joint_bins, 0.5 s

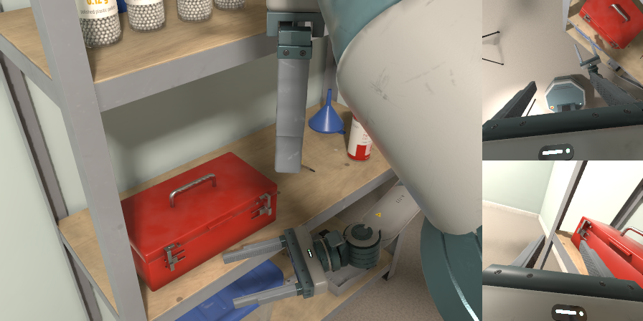R joints 21 42 -55 105 -45 -33 -104, 685 -192 657, 95 29 -15, 32 -92 24, 82. L joints 106 3 -69 71 100 -115 73, 600 -53 1091, 0 0 -100, 0 -100 0, 128. Torso joints 555. Camera 608 364 1336, 9 -81 -58, -100 -10 -1

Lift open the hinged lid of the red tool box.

119 96 145 135 115 54 118 163 128 128 128 128 128 128 128 255 128
